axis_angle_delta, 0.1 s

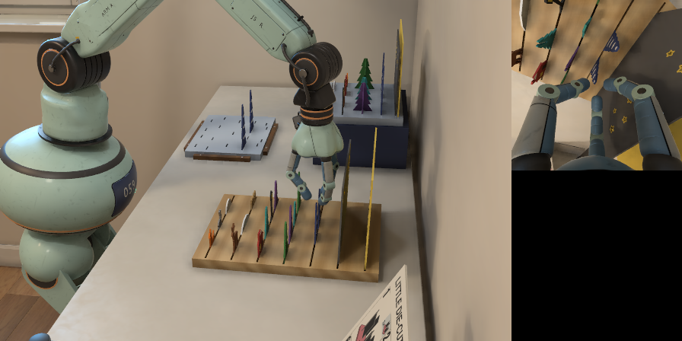R 535 -203 120, 3 0 -100, 100 -1 3, 24, tips 0 -20 147, 17 10 146, -17 10 147. Base. Camera 629 -1349 712, -17 89 -43, 98 17 -3

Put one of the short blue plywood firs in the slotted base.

position: 0.0 0.1 -0.3; thumb: 0.0 0.0 0.0; index: 0.0 0.0 0.0; middle: 0.1 0.0 -0.1
base: 0.0 0.0 0.0
